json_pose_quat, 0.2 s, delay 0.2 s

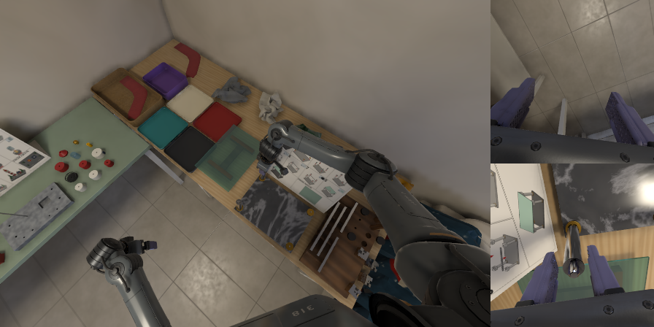R 486 -200 168, 0 0 -100, -61 79 0, 40. L 305 395 162, 0 0 -100, 0 100 0, 94. Base. Head -17 68. Camera 215 -17 986, 37 -11 -92, -30 -96 0
{"right": {"position": [0.486, -0.200, 0.168], "rotation": [0.001, -0.322, 0.947, 0.000], "gripper": 0.040}, "left": {"position": [0.305, 0.395, 0.162], "rotation": [0.000, 0.000, 1.000, 0.000], "gripper": 0.094}, "base": [0.000, 0.000, 0.000], "head": [-0.301, 1.179]}

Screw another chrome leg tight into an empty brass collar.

{"right": {"position": [0.486, -0.198, 0.186], "rotation": [-0.001, -0.699, 0.715, -0.002]}, "left": {"position": [0.304, 0.395, 0.162]}}
